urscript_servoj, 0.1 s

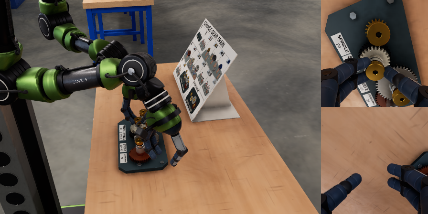R joints 15 -17 121 -19 -69 -150, 390 -339 163, 0 0 -100, -72 69 0, 38, tips 0 -28 145, 12 27 146, -12 27 146. L joints -52 -12 104 -20 -56 -147, 330 -46 82, 0 -1 -100, 91 -42 0, 17, tips 0 21 144, 12 -14 146, -12 -13 146. Torso joints 845. Base. Camera 327 -951 698, 8 84 -53, 99 -10 -2
servoj([0.2644, -0.2974, 2.1203, -0.3336, -1.2038, -2.6238]) # right
rq_move(179) # right
set_thumb([0.000, -0.028, 0.145]) # right
set_index([0.012, 0.027, 0.146]) # right
set_middle([-0.012, 0.027, 0.146]) # right
servoj([-0.9034, -0.2165, 1.8183, -0.3526, -0.9844, -2.5669]) # left
rq_move(220) # left
set_thumb([0.000, 0.021, 0.144]) # left
set_index([0.012, -0.014, 0.146]) # left
set_middle([-0.012, -0.013, 0.146]) # left
set_torso([0.845])
set_base([0.000, 0.000, 0.0000])

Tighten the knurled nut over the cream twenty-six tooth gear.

servoj([0.2648, -0.2965, 2.1190, -0.3334, -1.2035, -2.6240]) # right
set_index([0.012, 0.026, 0.146]) # right
servoj([-0.9015, -0.2174, 1.8197, -0.3471, -0.9776, -2.5795]) # left
rq_move(250) # left
set_thumb([0.000, 0.007, 0.139]) # left
set_index([0.012, -0.001, 0.141]) # left
set_middle([-0.012, -0.001, 0.141]) # left
